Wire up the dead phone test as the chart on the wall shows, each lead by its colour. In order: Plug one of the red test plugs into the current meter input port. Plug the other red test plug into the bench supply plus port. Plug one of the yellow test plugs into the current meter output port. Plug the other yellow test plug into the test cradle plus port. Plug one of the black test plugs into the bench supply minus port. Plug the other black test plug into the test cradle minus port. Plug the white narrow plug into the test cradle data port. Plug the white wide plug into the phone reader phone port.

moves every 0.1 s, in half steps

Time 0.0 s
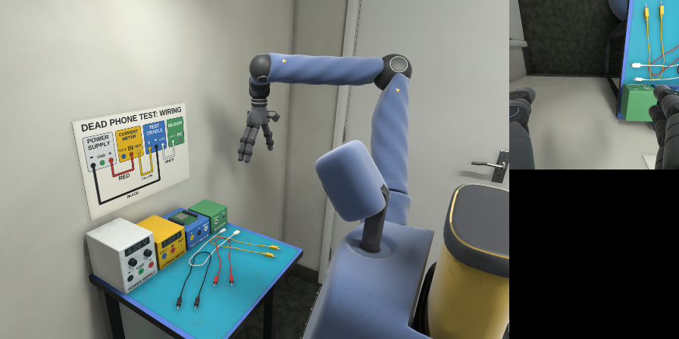C520 R509593549499600499442499418153t500408677i515590678m485590678e618515522

R502498496
hold
hold
R499496497
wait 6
R502496496
R502490496e500496504
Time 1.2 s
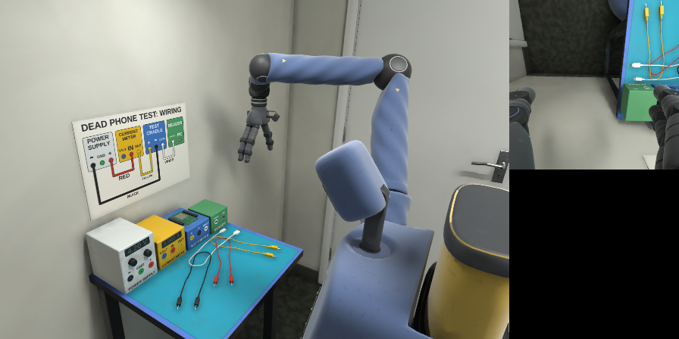C520 R509593549499600499442499418153t500408677i515590678m485590678e617515522

R502484496e500488504
R499478497e499482506
R499472497e499476506
R500464496e500470504
R502458496e500464504
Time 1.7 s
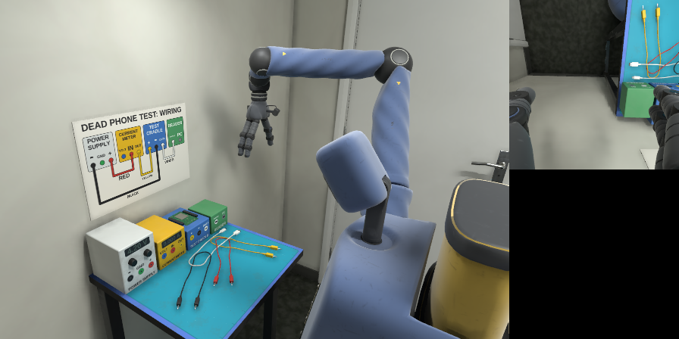C520 R509587549499600499442499418153t500408677i515590678m485590678e617509522

R502452496e501460503
R501448498e498456499
R500446496e496456498
R500448496e497458501
R499454497e500460504
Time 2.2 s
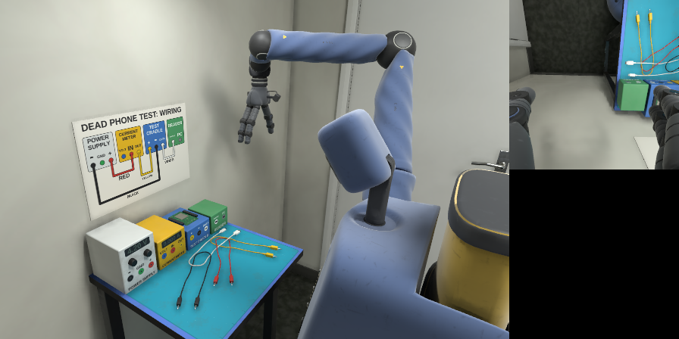C520 R509574549499600499443499418153t500408677i515590678m485590678e617497521

R501454498e500460504
R501454498e500460504
R502454496e500460504
R500458496e501462507
R500456496e499462506
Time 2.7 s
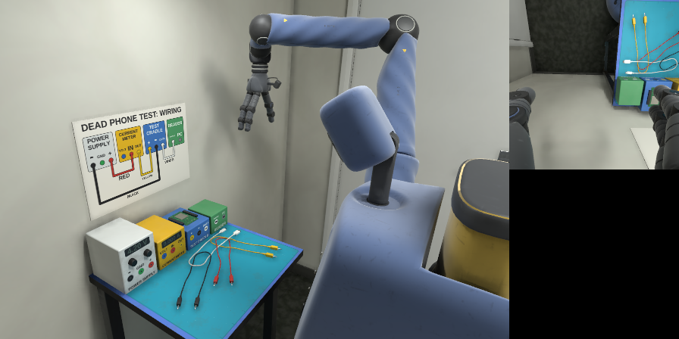C520 R509562549499600499442499418153t500408677i515590678m485590678e617486521

R501456498e500462504
R502458496e500462504
R500456496e500462504
R500454496e500462504
R500456496e500462504
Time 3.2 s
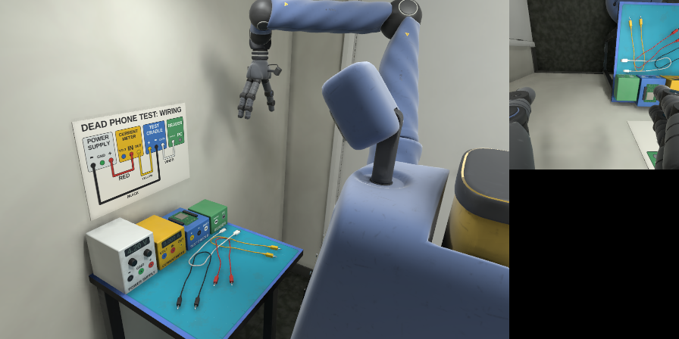C520 R509552549499600499442499418153t500408677i515590678m485590678e617475521

R502458496e500462504
R501458498e500462504
R501456498e499462506
R500454496e500460504
R500454496e500460504
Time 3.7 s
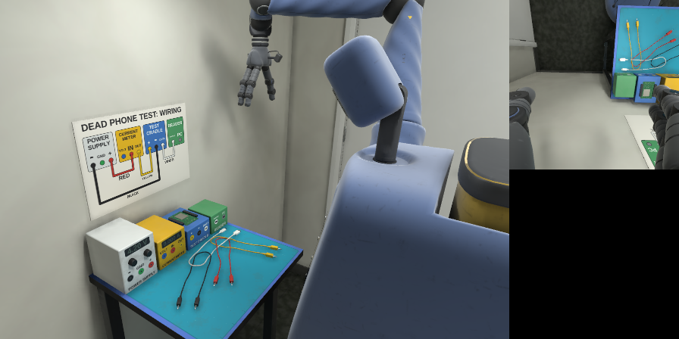C520 R509541549499600499442499418153t500408677i515590678m485590678e617463521

R500456496e500462504
R502458496e499464506
R502458496e500464504
R502458496e500462504
R500454496e500460504
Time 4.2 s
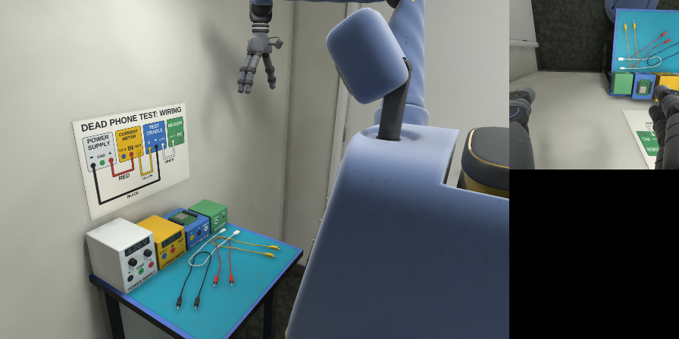C520 R509530549499600499442499418153t500408677i515590678m485590678e617453521

R500452496e500460504
R500456496e499462506
R502458496e500462504
R502456496e500462504
R500454496e500462504
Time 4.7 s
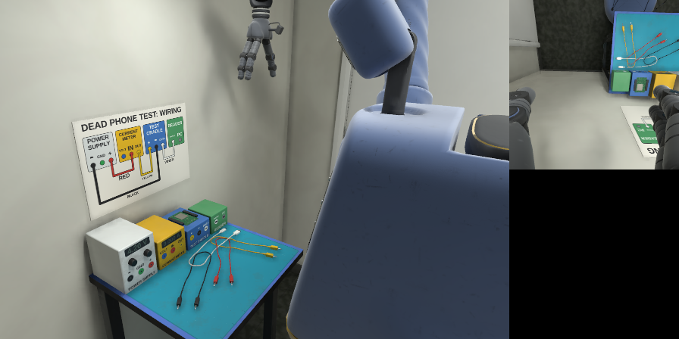C520 R509518549499600499442499418153t500408677i515590678m485590678e617441521

R500456496e500462504
R500458496e499462506
R502458496e501462507
R502456496e500460504
R500454496e500460504
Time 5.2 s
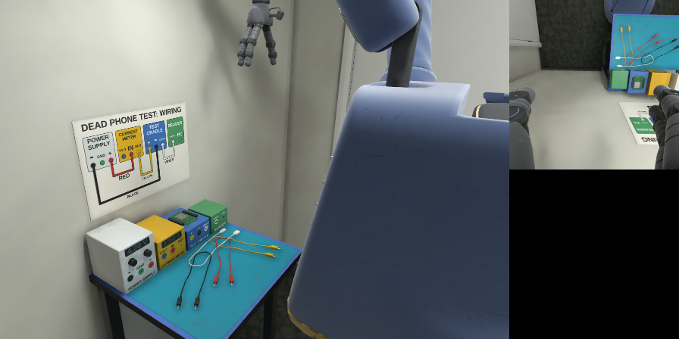C520 R509507549499600499442499418153t500408677i515590678m485590678e617430521

R500454496e500460504
R500454496e500460504
R502458496e501462507
R502462496e501464512
R502470496e503470512
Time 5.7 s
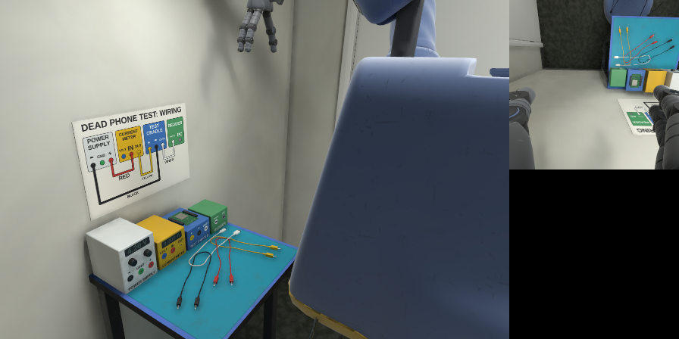C520 R509496549499600499442499418153t500408677i515590678m485590678e617419521

R500476496e500478509
R500484496
R500488496
hold
hold
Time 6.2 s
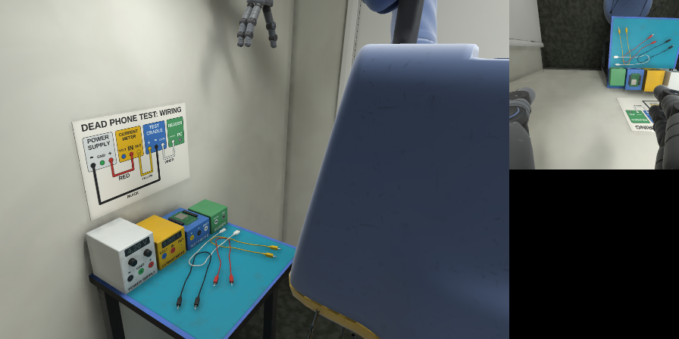C520 R509493549499600499442499418153t500408677i515590678m485590678e617416521

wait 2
R502498496
R503498497
R505498498
R506498501499500502500
R510500502499498502500
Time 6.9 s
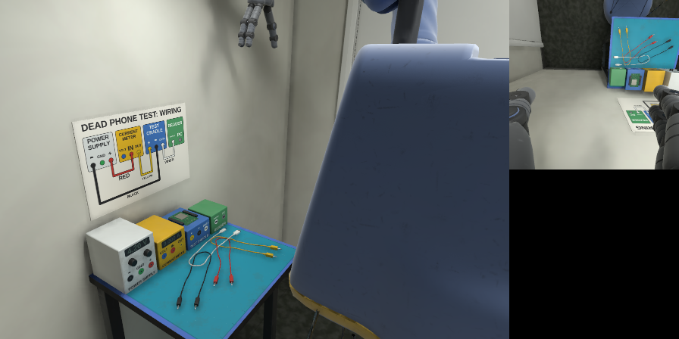C520 R510493550499600499442499418153t500408677i515590678m485590678e618416522

R513502506499498502500
R513502506498498504500
R514502508498498504500
R517502510498498504500e525510513
R519504511498498505500
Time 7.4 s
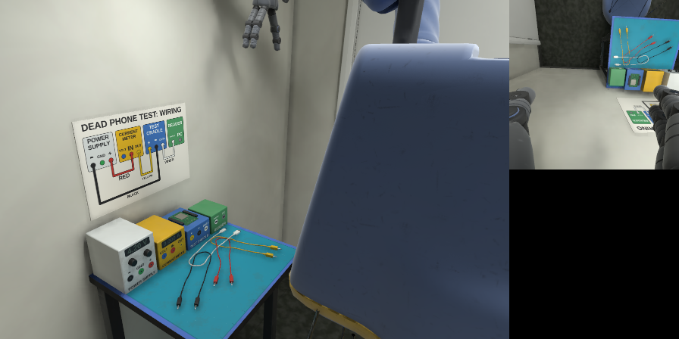C520 R513495553496600497444496417153t500408677i515590678m485590678e624419525

R519506511498498505500
R522510514496498505500e529518513
R522510514496496505500
R525510513498496505500
R527512514497496507500e540526518
